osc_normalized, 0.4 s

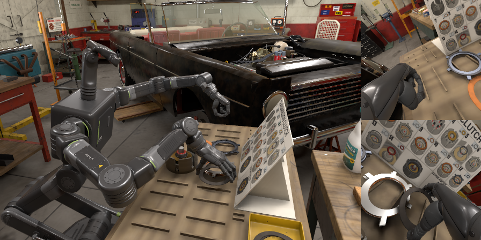R 613 -178 54, 2 0 -100, 99 -11 2, 96, tips 16 -17 119, 21 113 120, 4 114 121, -12 109 121, -28 107 101. L 649 279 94, -4 -24 -97, -99 16 0, 0, tips 17 -41 106, 20 -50 107, 7 -44 68, -10 -42 60, -22 -41 54. Base. Camera 589 -1014 642, -11 91 -40, 99 11 -3

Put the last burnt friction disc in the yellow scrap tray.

[-0.042, -0.374, 0.007, -0.013, -0.019, -0.112, -1.00, 0.000, 0.000, 0.000, 0.000, 0.000, 0.000, 0.000, 0.000, 0.000, 0.000, 0.000, 0.000, 0.000, 0.000, 0.000, 0.000, 0.000, 0.000, 0.000, 0.000, 0.000, 1.00, 0.000, 0.000, 0.000, 0.000, 0.000, 0.000, 0.000, 0.000, 0.000, 0.000, 0.000, 0.000, 0.000, 0.000, 0.000, 0.000, 0.000, 0.000]
